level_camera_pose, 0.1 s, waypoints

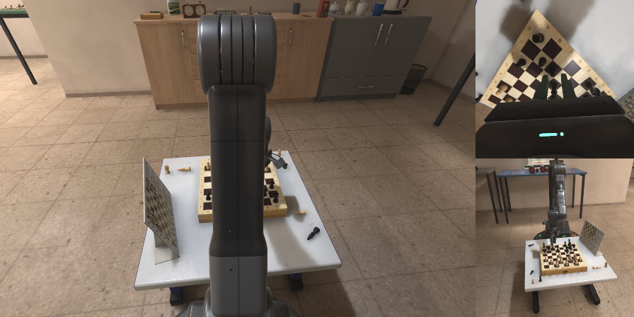R 60 571 587, 0 100 1, -60 1 -80, 25. Base. Camera 1075, 0 61 79, 100 0 0
R515643397500600501440501420025 B500500500

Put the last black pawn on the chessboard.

R510627393500600500460500408025
